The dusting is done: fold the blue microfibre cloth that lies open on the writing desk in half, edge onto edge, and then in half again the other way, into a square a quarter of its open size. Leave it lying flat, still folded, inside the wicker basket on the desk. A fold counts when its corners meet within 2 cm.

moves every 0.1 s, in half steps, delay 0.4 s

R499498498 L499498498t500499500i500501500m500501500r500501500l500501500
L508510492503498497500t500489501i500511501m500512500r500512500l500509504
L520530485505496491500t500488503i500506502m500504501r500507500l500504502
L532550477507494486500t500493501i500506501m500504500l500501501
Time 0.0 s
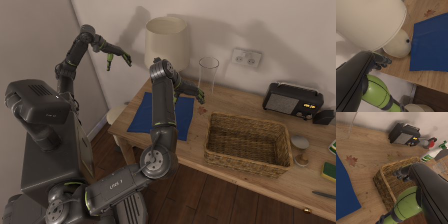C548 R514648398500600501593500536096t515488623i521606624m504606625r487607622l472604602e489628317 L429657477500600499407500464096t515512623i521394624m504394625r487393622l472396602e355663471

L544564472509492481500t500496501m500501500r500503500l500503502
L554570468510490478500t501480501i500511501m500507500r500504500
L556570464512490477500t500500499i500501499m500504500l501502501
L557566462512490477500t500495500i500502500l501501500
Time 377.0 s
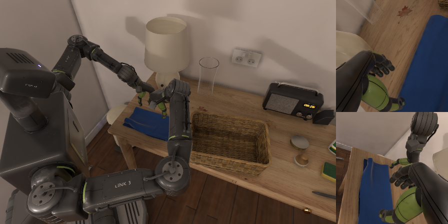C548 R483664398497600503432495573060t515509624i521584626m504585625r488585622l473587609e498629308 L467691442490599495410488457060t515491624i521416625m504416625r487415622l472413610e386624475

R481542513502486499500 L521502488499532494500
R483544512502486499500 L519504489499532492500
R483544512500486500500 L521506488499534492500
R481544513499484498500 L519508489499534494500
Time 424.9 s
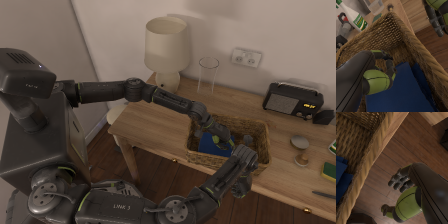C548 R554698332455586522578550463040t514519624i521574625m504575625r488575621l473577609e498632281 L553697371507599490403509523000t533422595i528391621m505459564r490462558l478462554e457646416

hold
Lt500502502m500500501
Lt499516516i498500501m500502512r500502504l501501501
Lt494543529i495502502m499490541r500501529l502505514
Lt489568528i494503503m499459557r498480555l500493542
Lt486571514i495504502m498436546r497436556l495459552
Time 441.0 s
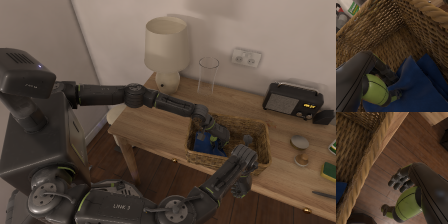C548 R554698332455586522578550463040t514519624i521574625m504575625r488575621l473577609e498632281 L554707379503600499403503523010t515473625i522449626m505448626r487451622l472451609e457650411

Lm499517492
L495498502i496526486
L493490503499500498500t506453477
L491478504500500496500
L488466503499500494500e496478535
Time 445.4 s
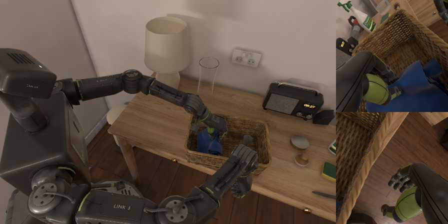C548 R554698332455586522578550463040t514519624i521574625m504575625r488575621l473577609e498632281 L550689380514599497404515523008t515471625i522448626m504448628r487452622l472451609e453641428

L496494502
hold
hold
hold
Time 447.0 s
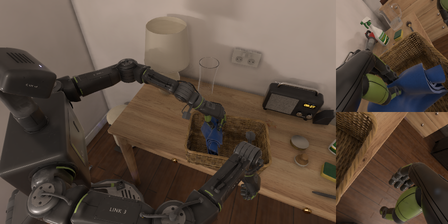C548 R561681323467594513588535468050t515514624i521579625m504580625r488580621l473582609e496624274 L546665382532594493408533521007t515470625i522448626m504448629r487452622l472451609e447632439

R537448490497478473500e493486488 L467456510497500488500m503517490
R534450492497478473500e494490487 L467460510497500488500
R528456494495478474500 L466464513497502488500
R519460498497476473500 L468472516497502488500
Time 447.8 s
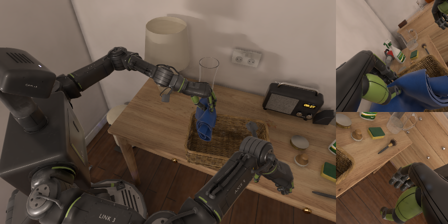C548 R577658316503600501600497499050t515514624i521579625m504580625r488580621l473582609e492617266 L534644386551585488417552520006t516469625i522447626m503448628r488452622l472451609e436628453

R483472525506474478500 L475488537
R477474532506474478500 L474490540498500496500
R477476536507474477500 L475490542
R477482541507474477500 L475494544498500496500
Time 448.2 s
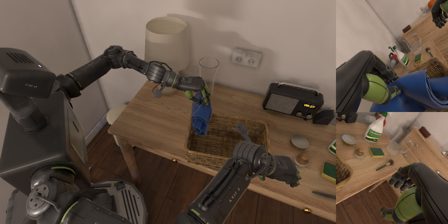C548 R577652319521598506596478517050t515514624i521579625m504580625r488580621l473582609e489618258 L529642392555583487419556519006t516468625i522447627m503448628r488452622l472451609e430629458

R475486544506474480500e492506486 L477494541
R472492545507472482500 L477498541
R469496549509472481500 L478498540
R460500557512472482500 L479500538501500502500e464490518
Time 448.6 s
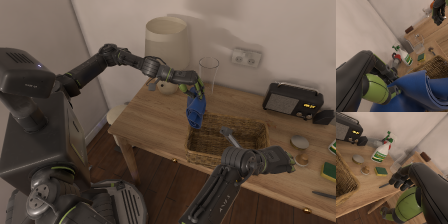C548 R573647325533593514588464532050t515514624i521579625m504580625r488580621l473582609e486620252 L525640399556582487420557519006t516468625i522447627m503448628r488452622l472451609e422630464

R451504567513472485500 L479504538502500504500
R443504573514472487500 L481506537
R437506576511474486500 L480508535500500504500
R435504575511474486500 L482508534500500504500
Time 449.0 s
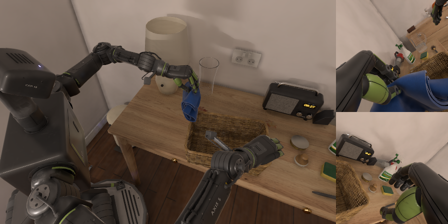C548 R568646336542586527573450546050t515514624i521579625m504580625r488580621l473582609e485623250 L521640408556582487421558519006t516468625i522447627m503448628r488452622l472451609e414630468

R434504573512472488500 L482506534502500504500
R434504568514474487500e510530513 L482506534
R431504566515474489500 L482506534501500502500
R427502563516474491500 L481506532
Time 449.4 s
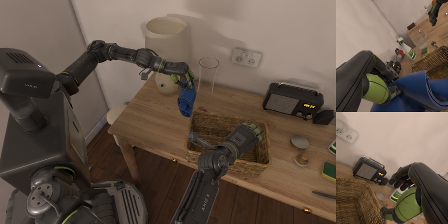C548 R556647352544579543557438554050t515514624i521579625m504580625r488580621l473582609e487629251 L517642416554583487419555519006t516468625i522447626m503448628r488452622l472451609e408629470

R424502560515474494500 L481506532
R422502556515476494500 L483506531
R420500553516476493500 L483506531
R418502547516476493500 L482504530
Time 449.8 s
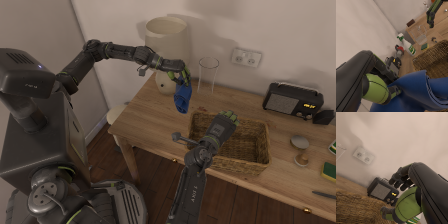C548 R540648370540568561538427557050t515514624i521579625m504580625r488580621l473582609e489637254 L513644424552585488418553519006t516469625i522447626m503448628r488452622l472451609e402630472

R416500543515476494500 L483504527
R418500538513478494500 L486504524
R429500531513482494500 L488504523e484498503
R444500522511486495500 L490502517e486494502
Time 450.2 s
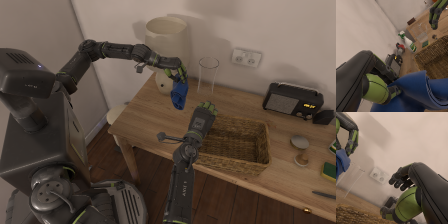C548 R525648381532560573526420554050t515514624i521579625m504580625r488580621l473582609e490649259 L510646431552585488418553519006t516469625i522447626m503448628r488452622l472451609e396631474

R463498514507490497500 L493500510
R479500507504494498500 L495500504
L497496499
hold
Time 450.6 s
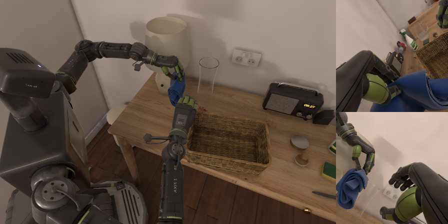C548 R508648389522552583514414550050t515514624i521579625m504580625r488580621l473582609e489660264 L507647436552585488418553519006t515469625i522447626m503448628r488452622l472451609e391630475

hold
hold
hold
L500498496
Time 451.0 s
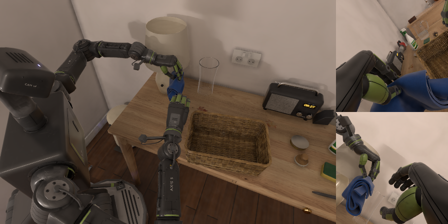C548 R504648391520550584512413548050t515514624i521579625m504580625r488580621l473582609e489661265 L507648437552585488418553519006t515469625i522447626m503448628r488452622l472451609e391631475

R498498496 L502496495
hold
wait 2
L497498499
hold
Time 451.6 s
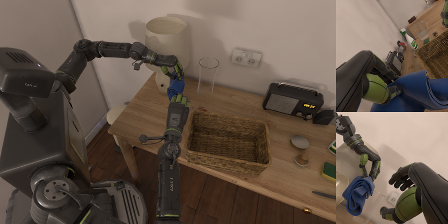C548 R504648391520550584512413548050t515514624i521579625m504580625r488580621l473582609e488661265 L507647437552585488418553519006t516469625i522447626m503448628r488452622l472451609e391630475

hold
hold
R493496505505500498500t500511500i500489500m500489500r500489500l500490500 L497490499
R487494515512500497500t500513500i500488500m500488500r500488500l500488500 L495484498
R480492524518500496500t500512500i500488500m500488500r500488500l500489500 L493476499
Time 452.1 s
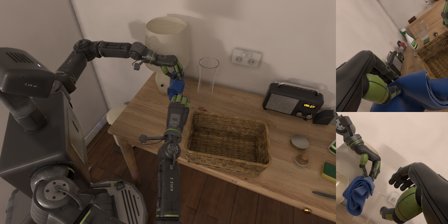C548 R504648391520550584512413548050t515514624i521579625m504580625r488580621l473582609e488661265 L507648437552585488418553519006t515469625i522447626m503448628r488452622l472451609e391630475

R476490530522500495500t501504499i500498499m500499499r500495500 L492472501
R474492531524500494500t502516496i500491498m500496499l500497500 L492470501
R474492531524500494500t500502500i500497500m500498500 L492470501
R475490533524500494500t501513496i500491498m500494499 L491468500
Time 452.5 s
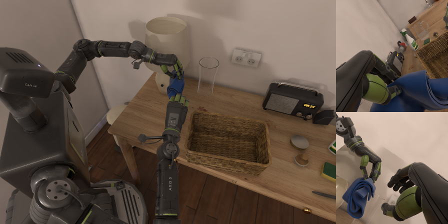C548 R502647394521543588510410542027t515526624i521568625m504568625r488568622l473571609e486670269 L506645437552585488418553519006t515469625i522447626m503448628r488452622l472451609e391630475

R475490533524502494500t499493502i500503501m500501501 L491470500
R477492528522502495500t499494502m500501501 L494472501
R482494523518500496500 L494476501
R486494517514500498500 L495480498
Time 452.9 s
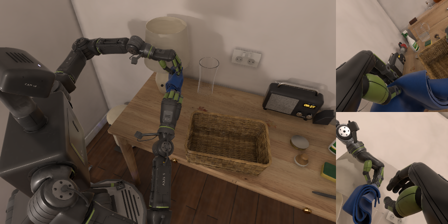C548 R497645402522526594506404526014t516534623i521562624m504565625r488566622l473568609e478687282 L505639438552585488418553519006t515469625i522447626m503448628r488452622l472451609e390628475

R490496511510500498500 L497486497
hold
R497498499502500499500
hold
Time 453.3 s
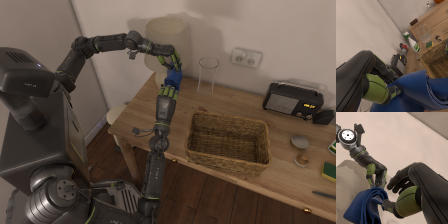C548 R493643408523512597503401512022t515528624i521565625m504566626r488566622l473568609e468697294 L504634438552585488418553519006t515469625i522447626m503448628r488452622l472451609e390627475

hold
hold
hold
hold
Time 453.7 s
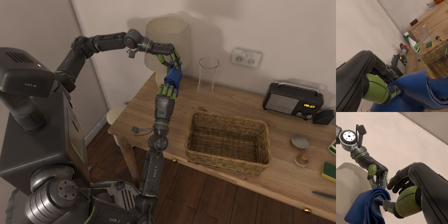C548 R492644409523511597502401510022t515528625i521565625m504566626r488566622l473568609e466699296 L504634438552585488418553519006t515469625i522447626m503448628r488452622l472451609e390627475

hold
R498504505
R498510514
R501508526
R506502534
R507496536
R507492532
R504494518
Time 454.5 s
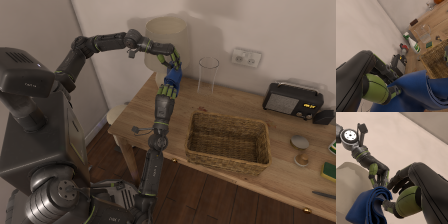C548 R492645411523511597502401510022t515528625i521565625m504566626r488566622l473568609e465699299 L504634438552585488418553519006t515469625i522447626m503448628r488452622l472451609e390627475

hold
hold
hold
hold
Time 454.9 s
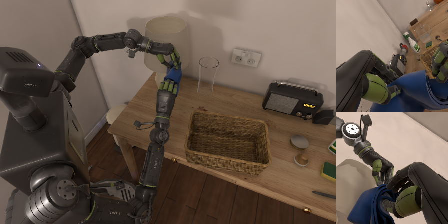C548 R494645419523511597502401510022t515528625i521565625m504566626r488566622l473568609e465698306 L504634438552585488417553519006t515469625i522447626m503448628r488452622l472451609e390627475

hold
R501496497t500504499i500499500m500498499r500495500l500496500
R502494499t501515496i500493498m500495498
R503494501t500504499i500499499m500499499
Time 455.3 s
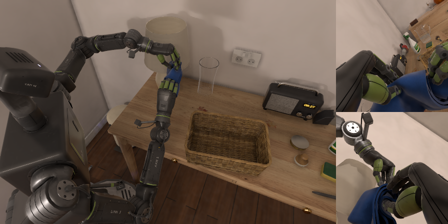C548 R494645419523511597502401510022t515528625i521565625m504566626r488566622l473568609e465698306 L504634438552585488418553519006t516469625i522447626m503448628r488452622l472451609e390627475

R501496502t501513496i500494498m500497499r500497500l500497500
R502496504t500495502i500500501m500498501r499500500l500499500
R502496504t501503499i500499500m500499500r500499500l500498500
Rt502513495i499493498m500496499r500498500l500498500
Rt503522490i499489496m500494497r500497500l500497500
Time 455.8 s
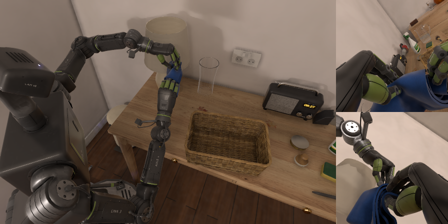C548 R495644420523511597502401510010t515537622i521561624m504563624r488561622l473563609e466697306 L504634438552585488418553519006t516469625i522447626m503448628r488452622l472451609e390627475

Rt501515494i500492497m500495498
Rt501510496i500493498r500498500
Rt501507498i500494499m500499501
Rt500504499i500496499m500500501l499499500
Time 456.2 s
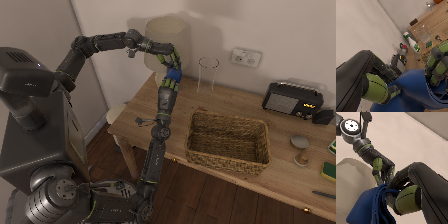C548 R495644421523511597502401510000t516544620i520559624m504558623r487559622l473560609e466697307 L504634438552585488418553519006t516469625i522447626m503448628r488452622l472451609e390627475

Rt500502500i500497500r500499500l499498500
Rt501511496i500491497m500497499r500498500
Rt503523488i499484494m500493497l500498500
Rt504530482i499480491m500491496
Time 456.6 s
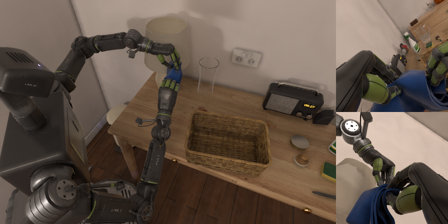C548 R495644421523511597502401510000t516544622i521559625m504557624r487556622l472558609e466697307 L504634438552585488418553519006t515469625i522447626m503448628r488452622l472451609e390627475

Rr500499500
Rl500499500
Rm501491497r500499500
Rr500499500l500499500
Rt503526484i495480491r500499500l500499500
Rr500499500
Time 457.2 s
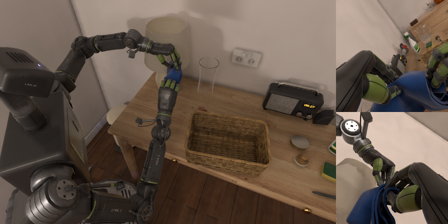C548 R495644421523511597502401510000t517548620i525558625m503556624r487555622l472557609e466697307 L504634438552585488418553519006t516469625i522447626m503448628r488452622l472451609e390627475

Rt503526484m501491495r500499500l500499500
Ri493481492
hold
hold
Ri496479491m502490496
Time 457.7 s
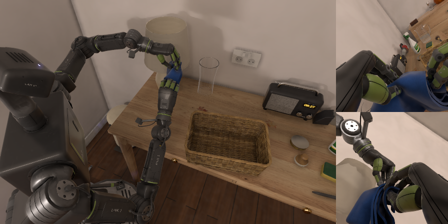C548 R495644421523511597502401510000t517549619i527557624m503556625r487554622l472555609e466697307 L504634438552585488418553519006t516469625i522447626m503448628r488452622l472451609e390627475

Rt505525485r500499500
hold
Rl500499500
Ri501477490
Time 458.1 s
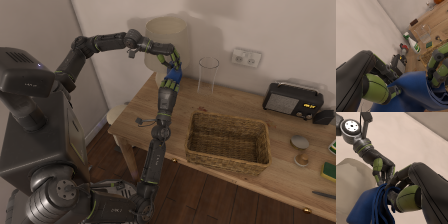C548 R495644421523511597502401510000t515550619i523558625m503556624r487553622l472555609e466697307 L504634438552585488418553519006t516469625i522447626m503448628r488452622l472451609e390627475

Rt506526484m502489495
Rt506526484
Rm501488494r500499500
Ri494478490l500499500
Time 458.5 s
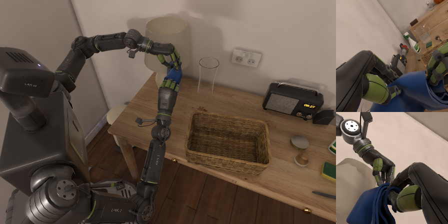C548 R495644421523511597502401510000t514550619i520559625m503557625r487552622l472554609e466697307 L504634438552585488418553519006t516469625i522447626m503448628r488452622l472451609e390627475

Rm501487494
hold
hold
hold
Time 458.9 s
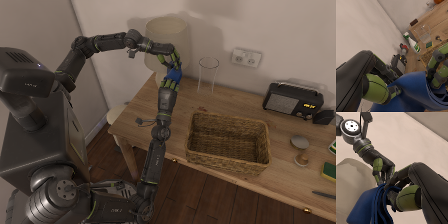C548 R495644421523511597502401510000t517550620i526558625m504557626r487552622l472554609e466697307 L504634438552585488418553519006t516469625i522447626m503448628r488452622l472451609e390627475

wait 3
R497498493
R497498488
R497498488
R497498488
hold
hold
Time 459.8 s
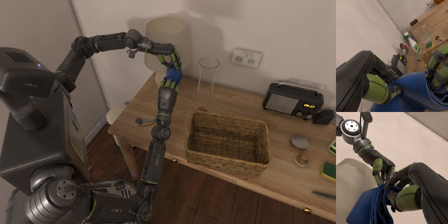C548 R495644420523511597502401510000t517550620i526558625m504557626r487551622l472553609e466697306 L504634438552585488418553519006t516469625i522447626m503448628r488452622l472451609e390627475

hold
hold
Lt505457478r500501500
Lt504464484i497520491m502510493r499496501l499495501
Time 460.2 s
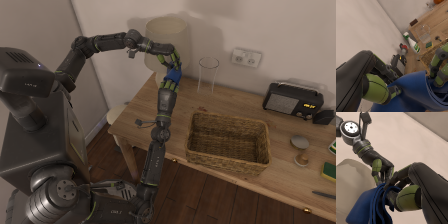C548 R495644419523511597502401510000t517550620i526558625m503557626r487551622l472553609e466697306 L504634438552585488417553519006t516469625i522447626m503448628r487452622l472451609e390627475

Lt501488495i498499498m501492497r499485501l497485502
Lt500510500i499481500m501482498r499475501l500473500
Lt500517500i500478498m501479497r499474500l501479499
Lt499518500i500479498m501481498r501485499l502487499
Lt499510500i500490499m500491499l501493499
Lt500502500i500498500r501499499
Lm500501500
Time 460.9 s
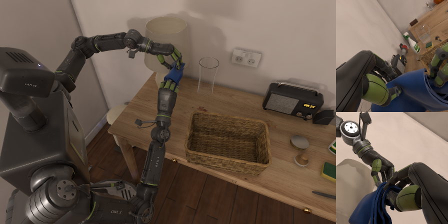C548 R495644419523511597502401510000t517550620i526558625m504557626r487551622l472553609e466697305 L504634438552585488418553519029t516475624i521432626m504431626r486429623l471427610e390627475

L498494496t500498500
L498490496i500501500
L497486497
R498496496 L493482499
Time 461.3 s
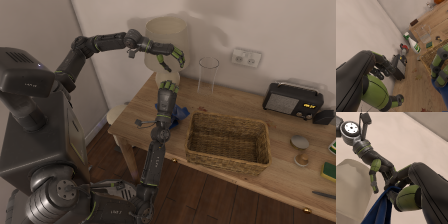C548 R495644419523511597502401510000t517550620i526558625m504557626r487551622l472553609e466697305 L504634438552585488418553519047t515484624i521422625m504422625r487423622l472421609e390627475

R494496487496502502500 L489472505
R491494475492502501500 L485466511
R492486471486504504500 L476466519
R492476473478506505500 L465470529501498502500
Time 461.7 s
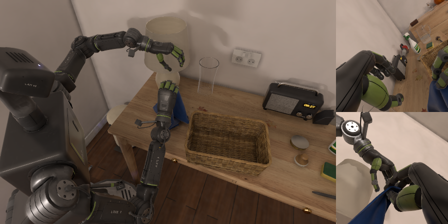C548 R495644419523511597502401510000t517550620i526558625m504557626r487551622l472553609e466697305 L503631438552585488418553519046t515483624i521423625m504422625r487423622l472420609e390626474

R495456485473508508500 L454488529502494504500
R501438497471508508500 L447514523501492508500
R505428507471506508500 L446530517501492508500
R508422508473506508500 L449532509501490508500
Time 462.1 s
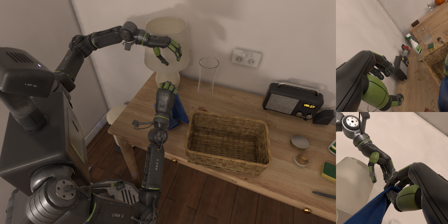C548 R493642414526521594506402521000t517550620i526558625m504557626r487551622l472553609e474692297 L498625443552585488417553519046t515483624i521423625m504422625r487423622l472420609e386625475

R507420506474506509500 L452532499501488506500
R505420507475506509500 L455530492501488506500
R503418507477508508500t504527483 L458530488501486506500
R502418510479508507500 L462530488501484506500
